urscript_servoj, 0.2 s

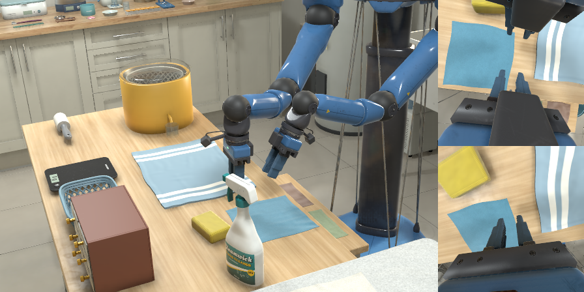R joints 7 57 51 -2 -106 -139, 719 -304 91, 3 -3 -100, -75 -66 0, 26. L joints -36 48 63 5 -82 -9, 644 -225 96, 35 -37 -86, -72 -69 0, 26. Torso joints 557. Camera 2112 266 910, -83 -37 -42, -38 92 -5
servoj([0.1272, 0.9911, 0.8905, -0.0313, -1.8490, -2.4343]) # right
rq_move(185) # right
servoj([-0.6363, 0.8433, 1.1040, 0.0887, -1.4267, -0.1575]) # left
rq_move(185) # left
set_torso([0.557])

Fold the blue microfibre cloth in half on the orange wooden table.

servoj([0.1271, 1.0002, 0.8977, -0.0313, -1.8660, -2.4348]) # right
servoj([-0.6361, 0.8519, 1.1138, 0.0886, -1.4443, -0.1559]) # left
set_torso([0.529])
